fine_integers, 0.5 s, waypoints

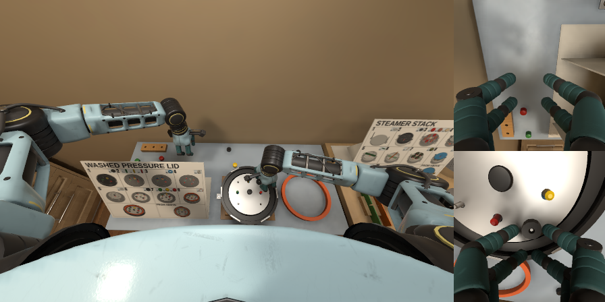R 334 -160 92, 3 -8 -100, 95 32 0, 28, tips 19 -20 130, 19 24 131, -19 10 127, -19 -10 127. L 460 170 156, 0 0 -100, -100 3 0, 34, tips 18 25 131, 19 -25 131, -19 -25 131, -19 25 131. Base. Head 0 60. Camera 120 0 729, 49 0 -87, 0 -100 0
33408,-15993,9167,17961,24939,-758,2828,1854,-2046,13003,1857,2402,13076,-1857,1001,12679,-1857,-1029,12719,45970,16997,15633,-21865,22522,35,3412,1832,2528,13094,1857,-2504,13123,-1857,-2454,13079,-1857,2473,13090,0,0,0,-6,10523

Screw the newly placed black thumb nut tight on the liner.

34701,-14179,9187,-738,30574,20,2703,1854,-2030,13114,1857,2107,13097,-1857,1915,13076,-1857,-1946,13117,45963,17019,15631,-21862,22521,37,3394,1831,2600,13097,1857,-2494,13129,-1857,-2418,13119,-1857,2451,13101,7,12,5,-4,10518
